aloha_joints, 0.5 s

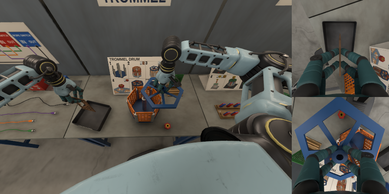R joints 84 62 -81 123 89 -94 -41, 401 -216 282, 0 0 -100, -20 98 0, 12, tips 19 -15 130, 19 13 130, -19 12 130, -19 -15 130. L joints 84 48 -87 90 -94 88 8, 521 239 241, 0 0 -100, 83 -56 0, 0, tips 19 6 131, 19 -8 130, -19 -8 130, -19 6 130. Torso joints 826. Base. Camera 122 -24 694, 52 -18 -83, -33 -94 0
[1.463, 0.843, -1.520, 1.578, -1.644, 1.540, 0.139, 0.00, 0.019, 0.006, 0.131, 0.019, -0.008, 0.130, -0.019, -0.008, 0.130, -0.019, 0.006, 0.130, 1.459, 1.082, -1.416, 2.141, 1.554, -1.648, -0.717, 0.11, 0.019, -0.015, 0.130, 0.019, 0.013, 0.130, -0.019, 0.012, 0.130, -0.019, -0.015, 0.130, 0.826, 0.000, 0.000, 0.000]

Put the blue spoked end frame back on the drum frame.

[1.463, 0.845, -1.519, 1.580, -1.643, 1.539, 0.140, 0.00, 0.019, -0.008, 0.124, 0.019, 0.017, 0.116, -0.019, 0.015, 0.116, -0.019, -0.015, 0.118, 1.463, 0.823, -1.419, 1.998, 1.528, -1.664, -0.605, 0.00, 0.018, 0.006, 0.120, 0.020, -0.022, 0.106, -0.017, -0.019, 0.111, -0.018, 0.019, 0.109, 0.826, 0.000, 0.000, 0.000]
